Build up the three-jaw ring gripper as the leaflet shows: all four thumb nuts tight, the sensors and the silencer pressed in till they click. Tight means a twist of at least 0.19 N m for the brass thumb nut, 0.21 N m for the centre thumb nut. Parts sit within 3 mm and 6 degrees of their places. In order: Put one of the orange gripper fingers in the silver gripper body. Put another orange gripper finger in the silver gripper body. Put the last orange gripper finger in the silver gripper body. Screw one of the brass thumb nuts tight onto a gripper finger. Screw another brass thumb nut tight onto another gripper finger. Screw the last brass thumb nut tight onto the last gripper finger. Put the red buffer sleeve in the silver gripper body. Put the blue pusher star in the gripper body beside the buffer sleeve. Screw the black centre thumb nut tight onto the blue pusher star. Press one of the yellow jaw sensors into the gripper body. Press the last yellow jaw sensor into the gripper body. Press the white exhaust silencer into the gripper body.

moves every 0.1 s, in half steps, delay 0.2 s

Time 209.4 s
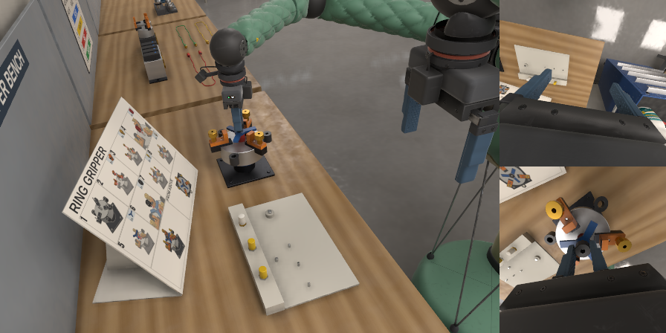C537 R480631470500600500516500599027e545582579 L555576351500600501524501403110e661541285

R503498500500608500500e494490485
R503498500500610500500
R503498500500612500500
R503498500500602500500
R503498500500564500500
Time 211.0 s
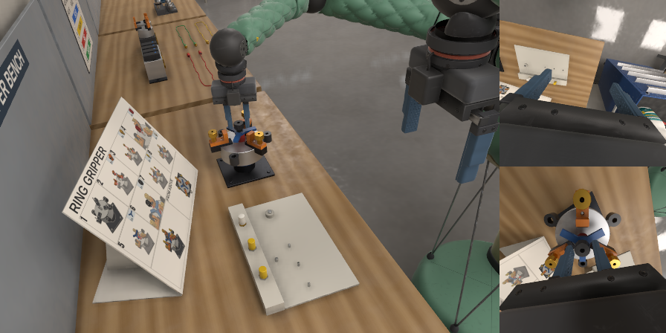C537 R480631469500600500600500504035e546577578 L555576351500600501524501403110e661541285

R501496502498388501500
R501496502498390501500
R502498503500388500500
R501496502500386500500e491512487
R501496502500388500500
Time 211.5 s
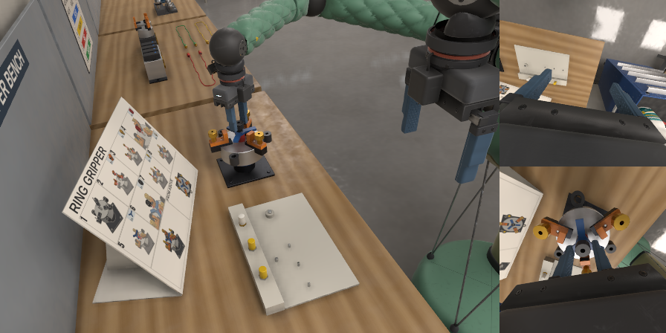C537 R480631470500600500552500585035e545581579 L555576351500600501524501403110e661541285

R503498500500388500500
R504498502500390500500
R501496502498390501500e493512490
R501496502498390501500
R502496503500388500500
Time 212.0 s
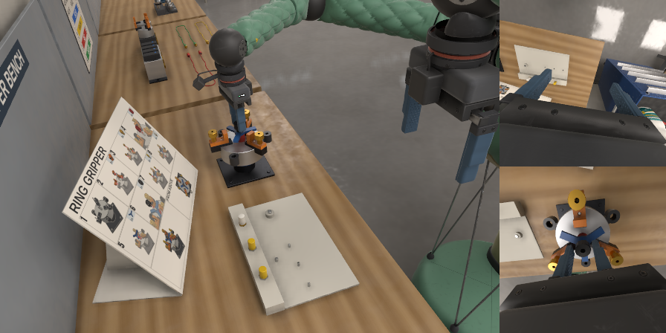C537 R480631470500600500451500587035e545584578 L555576351500600501524501403110e661541285

R502498503500390500500
R501498502500390500500e493514490
R503498500500388500500
R503496500500390500500e493512490
R503498500500388500500
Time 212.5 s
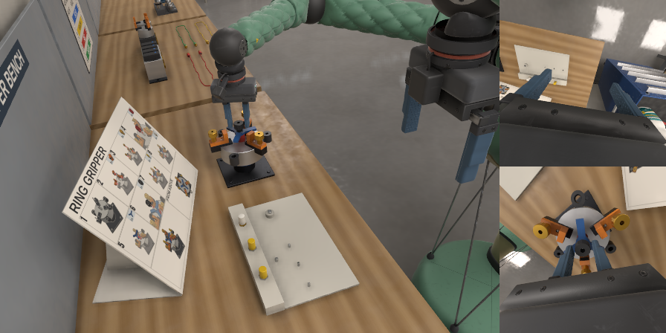C537 R480631470500600500400500501035e544586579 L555576351500600501524501403110e661541285

R501498502500392500500
R501498502500390500500e492508486
R501496502500390500500
R501496502500388500500
R502498503500390500500
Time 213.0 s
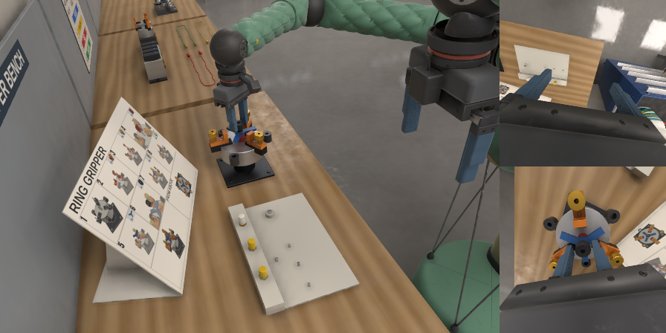C537 R480631470500600500448500415035e544588578 L555576351500600501524501403110e661541285

R501498502500390500500e493512490
R503498500500388500500
R503498500500416500500
R502498503500460500500
hold
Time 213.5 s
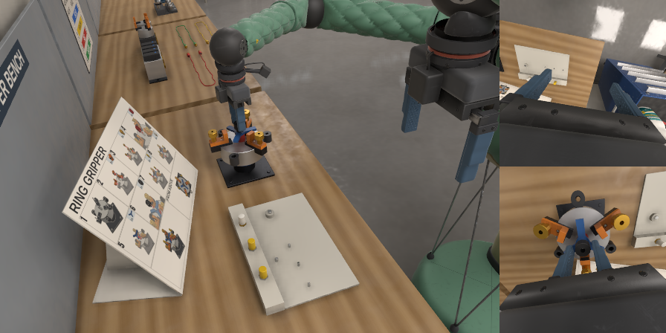C537 R480631470500600500549500413035e544590578 L555576351500600501524501403110e661541285

hold
R503498500500500500465
hold
hold
hold
hold
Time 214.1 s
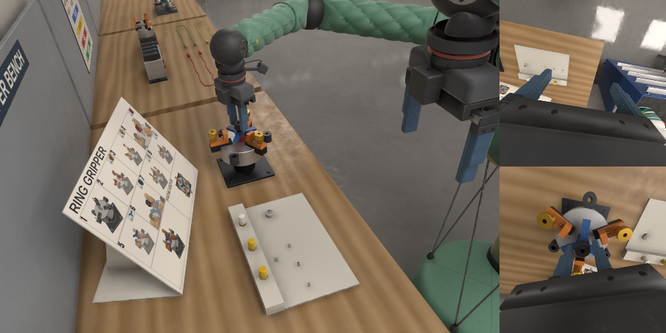C537 R480631470500600500564500423028e544591578 L555576351500600501524501403110e661541285

hold
R501496502500526500500
R501496502500570500500e496498491
R501496502500600500500
R501496502500610500500e496496491
R501496502500610500500
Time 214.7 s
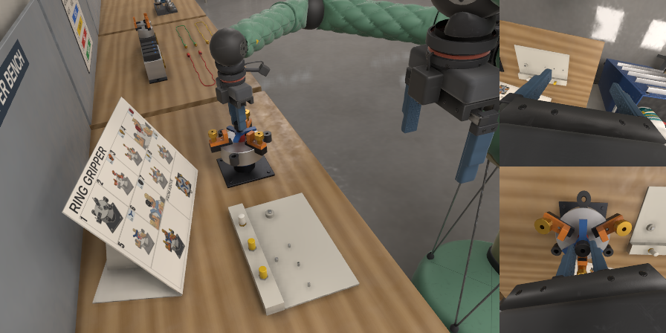C537 R480631470500600500543500410027e544590578 L555576351500600501524501403110e661541285

R501496502500612500500
R501496502500610500500e496492488
R501496502500610500500
R501496502500610500500
R501496502500610500500
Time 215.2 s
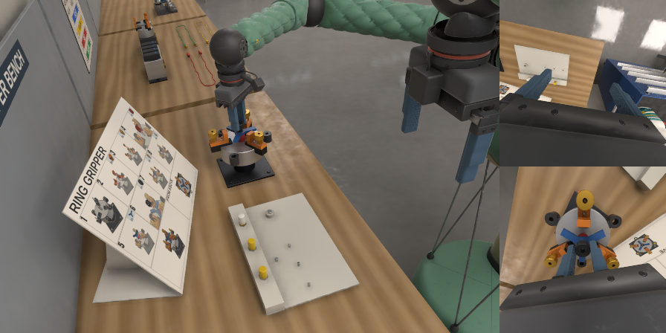C537 R480631470500600500444500417027e544588578 L555576351500600501524501403110e661541285

R502496503500610500500e495494489
R502496503500612500500
R502496503500612500500
R502496503500612500500e495496489
R502496503500612500500
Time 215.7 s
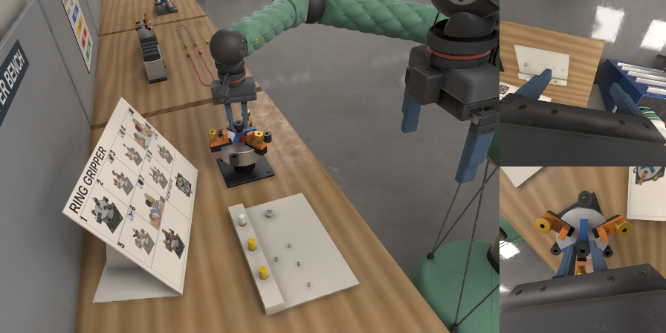C537 R480631470500600500400500506027e544586579 L554576351500600501524501403110e661541285

R504496502500614500500
R504496502500610500500e494490485
R504496502500610500500
R504496502500612500500
R504496502500610500500
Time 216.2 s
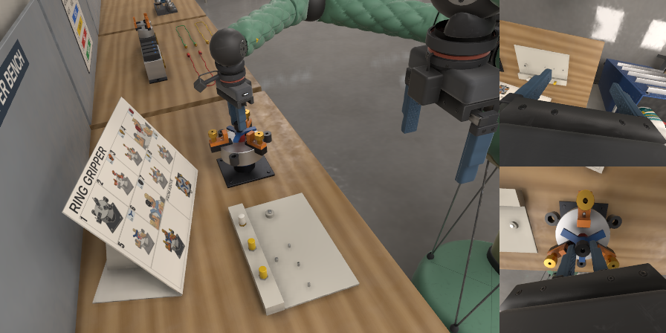C537 R480631470500600500455500590027e545583579 L554576351500600501524501403110e661541285

R504496502500608500500e494490485
R503496500500612500500
R503496500500610500500
R503496500500612500500
R503496500500612500500e494490485
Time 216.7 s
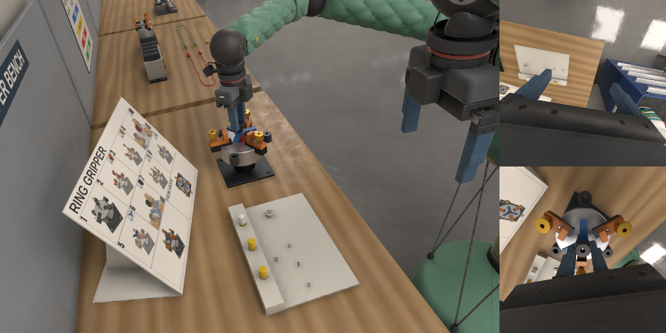C537 R480632470500600500555500584027e545580579 L555576351500600501524501403110e661541285

R503496500500612500500
R503496500500584500500
R503496500500542500500
hold
hold
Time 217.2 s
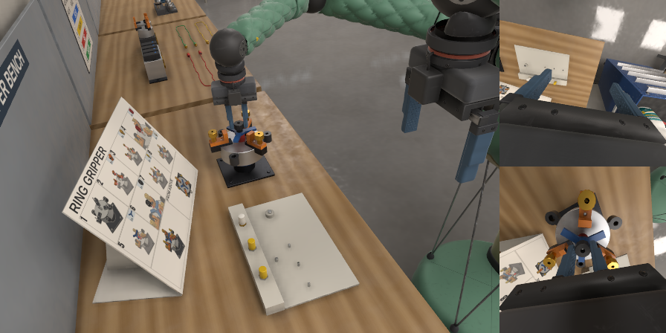C537 R480632470500600500600500501027e546577578 L555576351500600501524501403110e661541285

R503496500500500500510
R503496500500500500508
hold
hold
R501498502500492500500
R501498502500454500500
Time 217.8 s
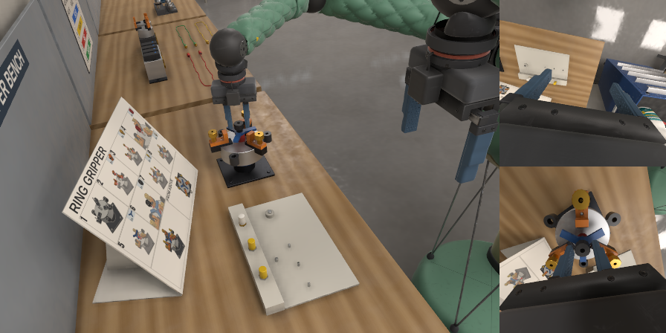C537 R480631470500600500600500496035e546577578 L555576351500600501524501403110e661541285

R502498503500412500500
R502498503500394500500e492512489
R501496502500390500500
R501496502500390500500
R501498502500388500500
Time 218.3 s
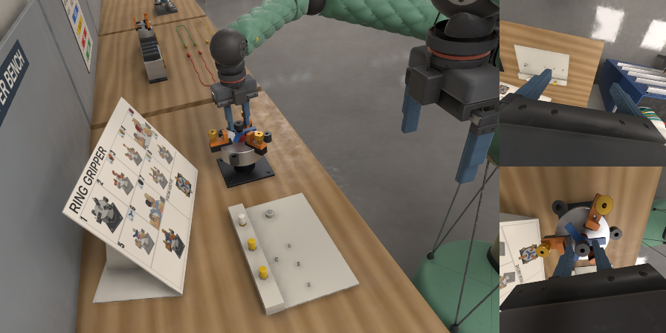C537 R480632470500600500587500549035e546579578 L554576351500600501524501403110e661541285

R502498503500388500500e493518493
R501496502500388500500
R503496500500388500500
R503498500499392498500e493514490
R502496503499390498500
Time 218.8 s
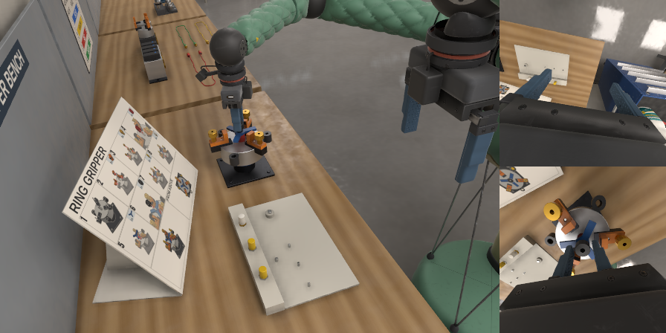C537 R480631470500600500500500600035e545582578 L554576351500600501524501403110e661541285

R502496503500388500500
R501498502500388500500e493514490
R501498502498388501500
R503496500498390501500
R503498500500388500500e492514489
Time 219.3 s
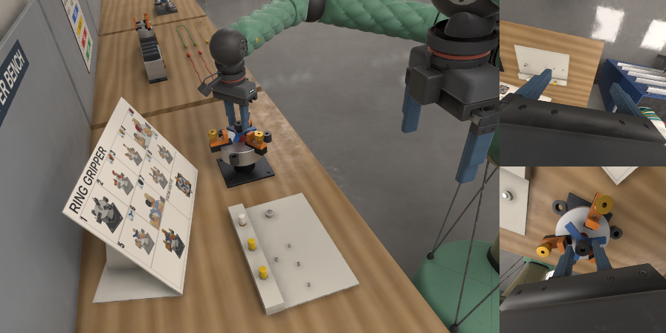C537 R480631470500600500414500551035e544585578 L555576351500600501524501403110e661541285

R501498502500390500500
R501496502500390500500
R502496503500390500500e493512490
R502498503500388500500
R501498502500390500500
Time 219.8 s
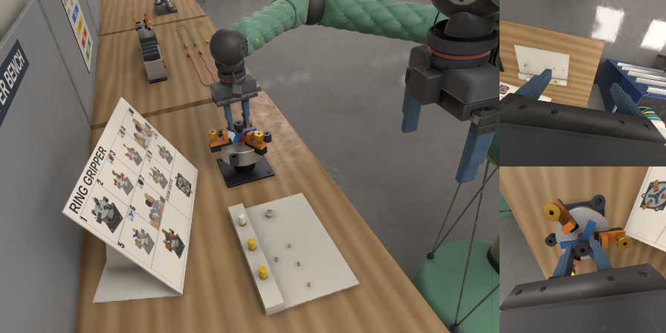C537 R480631470500600500412500452035e544587579 L555576351500600501524501403110e661541285

R503498500500390500500e491508484
R503496500500390500500
R501496502500390500500
R501498502500390500500
R501498502500398500500
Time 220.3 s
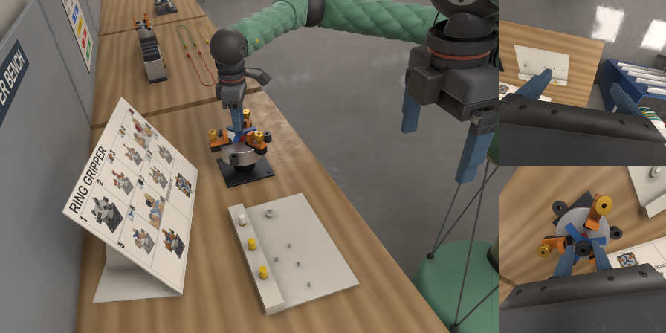C537 R480631470500600500498500400035e544589578 L554576351500600501524501403110e661541285

R504498502500434500500e494502487
hold
R501496502
R501496502500500500465
hold
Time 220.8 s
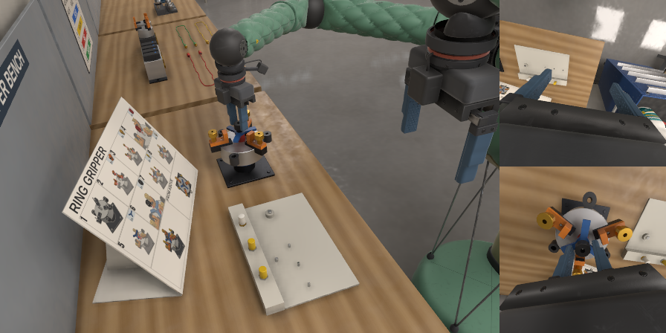C537 R480631470500600500563500423035e544590578 L554576351500600501524501403110e661541285

hold
hold
R501498502500508500500
R501498502500546500500
R501498502500586500500
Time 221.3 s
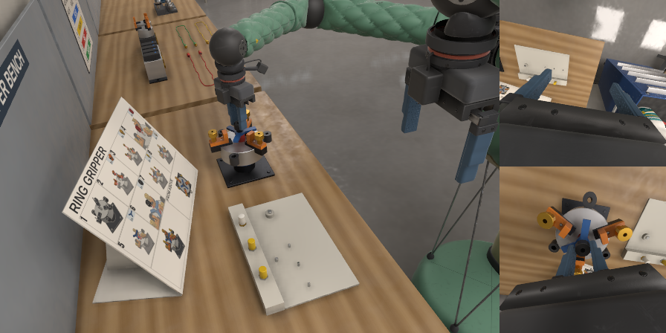C537 R480631470500600500563500423027e544590578 L554576351500600501524501403110e661541285

R501498502500602500500
R501498502500604500500
R501498502500606500500e496494491
R501498502501606502500
R501498502501608502500
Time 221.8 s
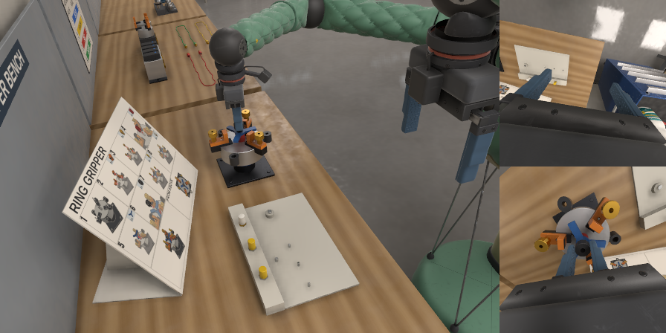C537 R480631470500600500495500400027e544590578 L555576351500600501524501403110e661541285

R501498502500606500500
R501498502500608500500e496496491
R501498502500610500500
R502498503500608500500
R502498503500606500500e496496491
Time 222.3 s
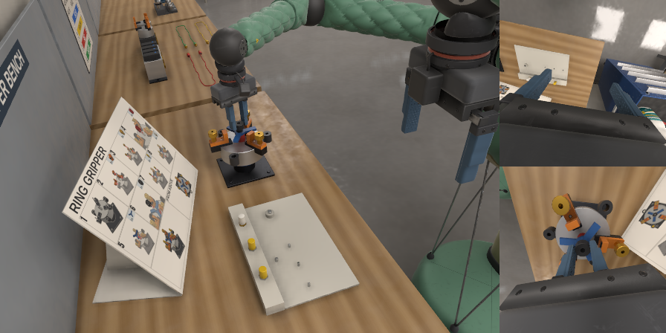C537 R480631470500600500413500451027e544587578 L555576351500600501524501403110e661541285

R502498503500606500500
R501498502500608500500
R503498500500608500500e495492486
R504498502500608500500
R504498502500608500500
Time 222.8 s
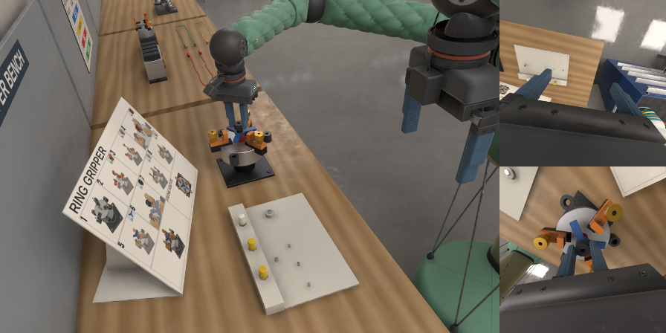C537 R480631470500600500412500548027e544585579 L555576351500600501524501403110e661541285

R502498503500608500500
R504498502500608500500e495496489
R504498502500604500500
R501498502500578500500
R501498502500546500500
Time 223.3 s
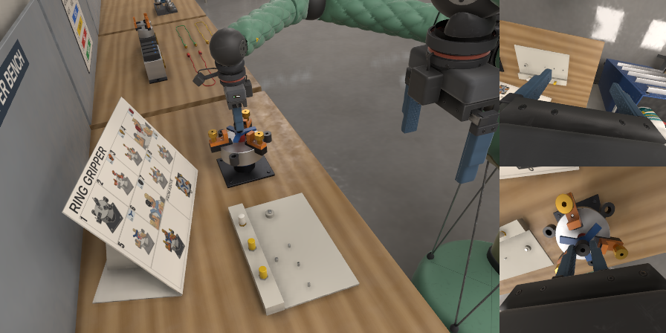C537 R480631470500600500493500600028e545582579 L555576351500600501524501403110e661541285

R501498502500524500500
R501498502500512500500
hold
hold
R501498502500538500500e496498491
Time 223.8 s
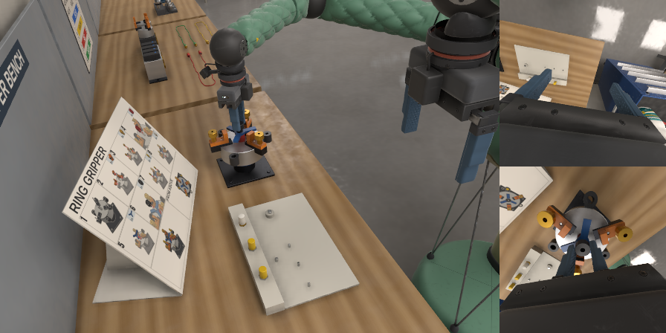C537 R480631470500600500534500594027e545582578 L555576351500600501524501403110e661541285

R501498502500574500500
R501498502500586500500
R501498502500586500500e495492486
R503496500500564500500
R503496500500542500500
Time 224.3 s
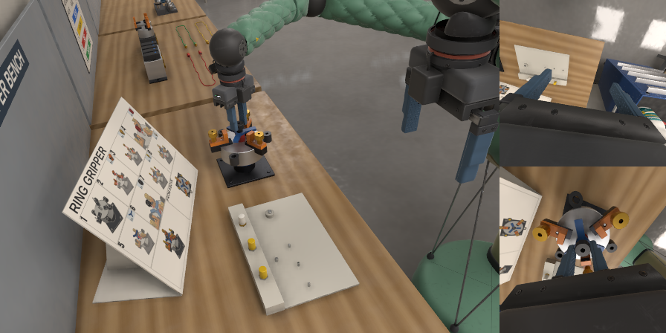C537 R480631470500600500570500571028e545580578 L555576351500600501524501403110e661541285

R503496500500522500500
R501496502500510500500
hold
R501496502500502500500
hold
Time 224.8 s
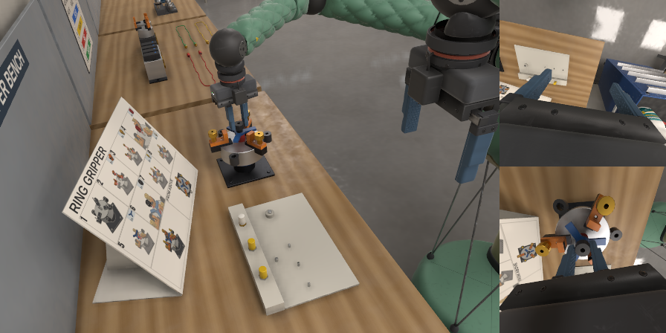C537 R480632470500600500590500543027e546578578 L555576351500600501524501403110e661541285

hold
R501496502500502500510
R502496503500502500508
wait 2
R503498500
hold
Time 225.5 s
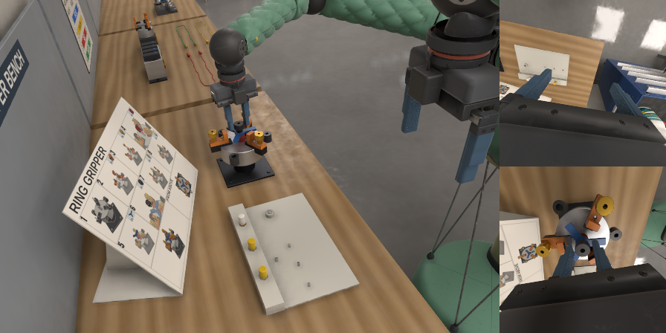C537 R480631470500600500591500542035e546578578 L555576351500600501524501403110e661541285

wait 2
R501490502
R501482502
R502468499
R504458495
R503458480
R503464463
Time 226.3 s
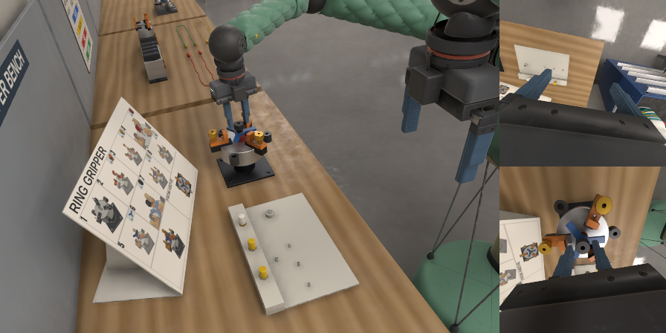C537 R480628469500600500591500541035e546577578 L554576351500600501524501403110e661541285

R506474442500502500500
R507486424500502500497
R508506404500502500500
R509522388498504501500e463504399
R510532383
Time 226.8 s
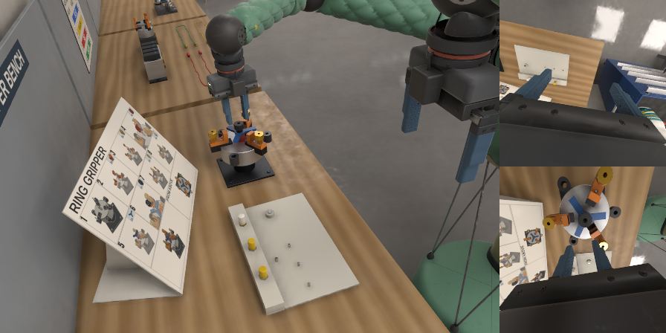C537 R481621457501600500591499541035e542573568 L555576351500600501524501403110e661541285

R511534380498504501500
R511538377500504500500
R509536378
R509540378498504501500
R509538388
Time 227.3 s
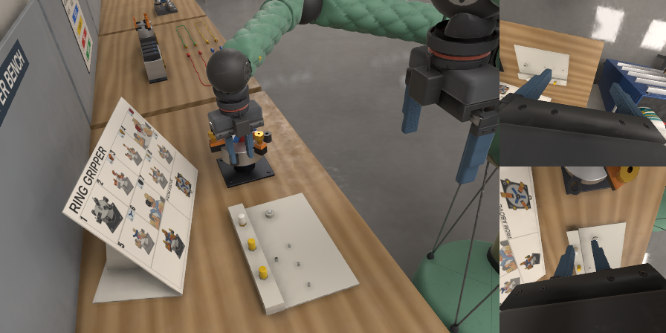C537 R483629425501600500593499537032e534575541 L555576351500600501524501403110e661541285

R508542401498502501500
R505544421500502503500
R506542439
R506536459498502501500
R504528478
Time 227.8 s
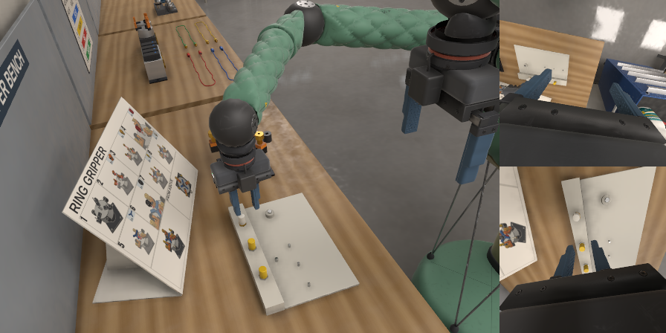C537 R485641395500600500594500535032e531581514 L555576351500600501524501403110e661541285

R501520492
R502512499500500500500
R501504502
hold
hold
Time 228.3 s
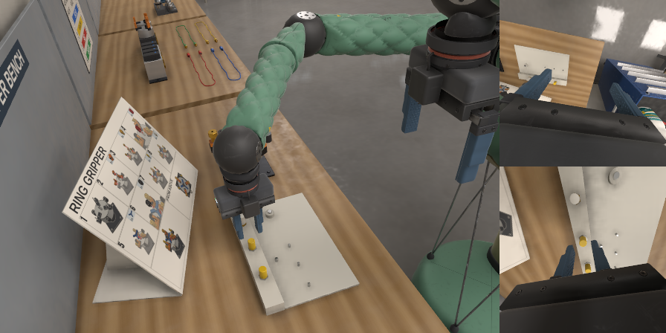C537 R485649388500600500594500534032e531585507 L555576351500600501524501403110e661541285

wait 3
R502496503
hold
hold
R502504503
R503512500
R503524498
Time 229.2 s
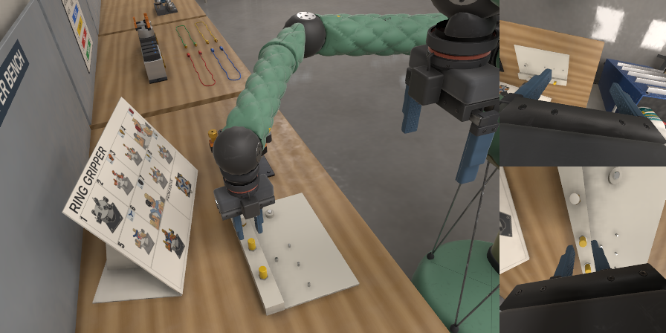C537 R485649389500600500594500534032e531585507 L555576351500600501524501403110e661541285

R503534498
R503532500
R501524502e500516483
R502512503e500512483
R504502502
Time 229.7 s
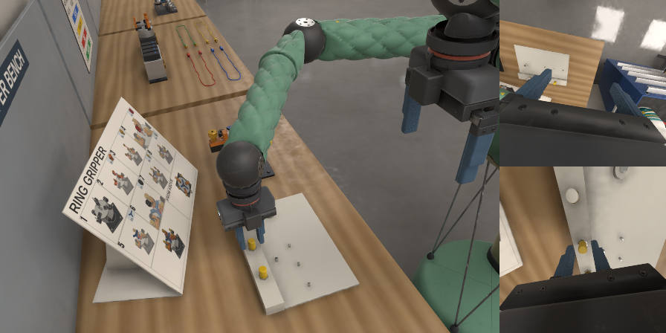C537 R485658388500600500594500534032e530589507 L554576351500600501524501403110e661541285

hold
R501496502500500500468
hold
hold
hold
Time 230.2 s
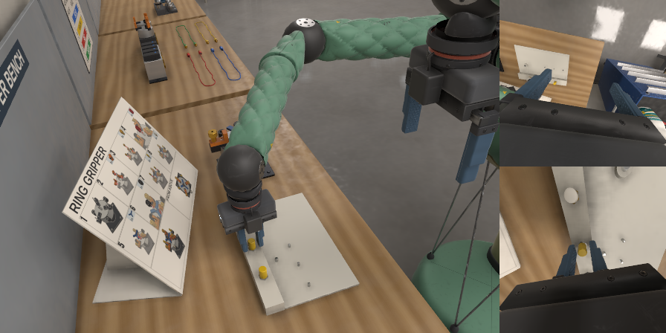C537 R485659388500600500594500534017e530589506 L555576351500600501524501403110e661541285

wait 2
R501490502
R501480502
R502462503
R501448504
R500436510
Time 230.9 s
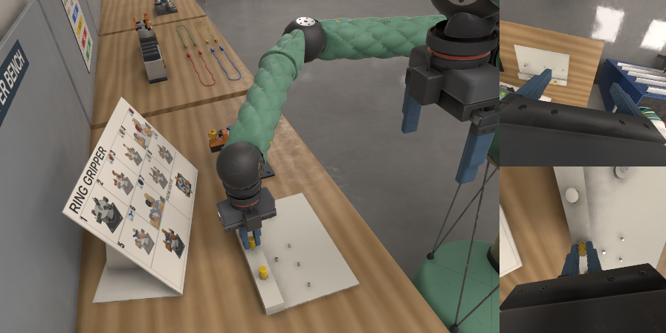C537 R485656388500600500594500534015e530588506 L555576351500600501524501403110e661541285

R498428521500498500500
R494428541500494500500
R490430559500490500500
R484440582500488500500
R482454599500486500500
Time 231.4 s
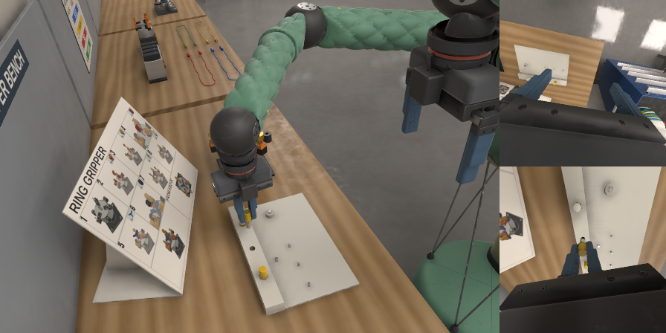C537 R484639394500600500593500537015e531580511 L555576351500600501524501403110e661541285

R479464615500482500500
R478474625500480500500
R476476629500480500500
R477476627500482497500
R477476624502482499500e517502579
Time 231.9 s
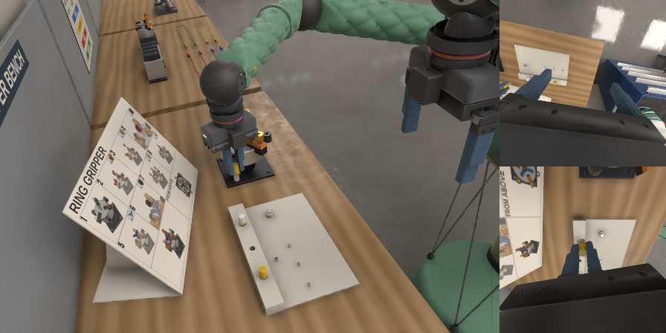C537 R478629423499600500586501551015e533576535 L555576351500600501524501403110e661541285

R475476628500480500500e521500581
R477474627500480500500
R478478628500480500500
R478482618500482500500
R479490608502484499500
